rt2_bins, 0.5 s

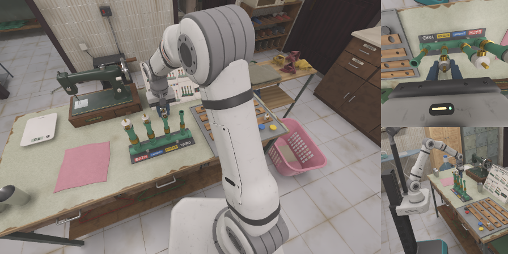R 518 280 250, 0 0 -100, -35 94 0, 28. Camera -1 151 805, 62 1 -78, 1 -100 0

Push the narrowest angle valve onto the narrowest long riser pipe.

0 127 128 143 128 128 128 145
